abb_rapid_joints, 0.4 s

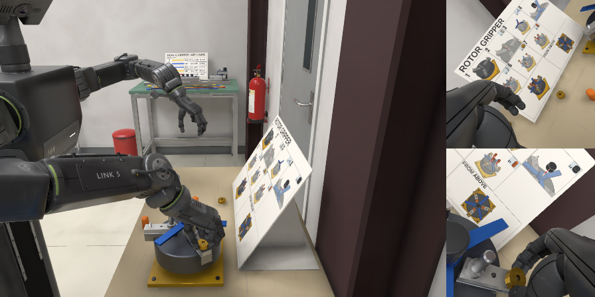R joints 102 64 -120 121 49 -49 66, 501 -233 114, 0 1 -100, 99 15 0, 17, tips 6 22 103, 17 51 105, 5 52 105, -8 36 47, -18 35 43. L joints 105 75 -102 132 73 -58 38, 444 219 213, 0 0 -100, -90 43 0, 55, tips 13 -5 104, 20 -73 106, 6 -73 105, -8 -34 56, -18 -33 50. Torso joints 729. Base. Camera 535 -759 542, 1 93 -38, 100 -2 -1
T_ROB_R: MoveAbsJ [102.1,63.7,-119.8,120.5,49.2,-49.4,66.2], vmax, fine, tool0;
T_ROB_R: g_MoveTo 17.0;
T_ROB_R: Set_thumb [6.4,21.9,103.4];
T_ROB_R: Set_index [17.3,51.4,104.9];
T_ROB_R: Set_middle [5.2,51.6,104.6];
T_ROB_R: Set_ring [-8.5,35.6,47.2];
T_ROB_R: Set_little [-18.3,34.8,42.9];
T_ROB_L: MoveAbsJ [105.3,75.1,-102.3,132.3,72.7,-58.3,37.9], vmax, fine, tool0;
T_ROB_L: g_MoveTo 55.1;
T_ROB_L: Set_thumb [12.7,-5.5,104.4];
T_ROB_L: Set_index [19.7,-73.2,105.7];
T_ROB_L: Set_middle [5.5,-73.3,105.0];
T_ROB_L: Set_ring [-8.1,-33.8,55.6];
T_ROB_L: Set_little [-17.6,-33.2,50.0];
Set_torso [729.3];
Set_base [0.0,0.0,0.0];

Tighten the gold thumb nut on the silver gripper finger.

T_ROB_R: MoveAbsJ [100.6,61.7,-118.0,121.6,46.0,-57.4,77.3], vmax, fine, tool0;
T_ROB_R: g_MoveTo 1.0;
T_ROB_R: Set_thumb [23.7,64.7,77.6];
T_ROB_R: Set_index [16.7,29.7,94.4];
T_ROB_R: Set_middle [4.3,31.6,92.7];
T_ROB_R: Set_ring [-8.5,35.4,47.4];
T_ROB_R: Set_little [-17.7,34.0,43.7];
T_ROB_L: MoveAbsJ [105.3,75.2,-102.3,132.3,72.7,-58.2,37.8], vmax, fine, tool0;
T_ROB_L: g_MoveTo 55.5;
T_ROB_L: Set_thumb [13.0,-5.4,104.3];
T_ROB_L: Set_index [19.8,-73.6,105.8];
T_ROB_L: Set_middle [4.7,-72.8,105.0];
T_ROB_L: Set_little [-17.9,-33.2,49.5];
Set_base [-0.1,-0.1,0.0];
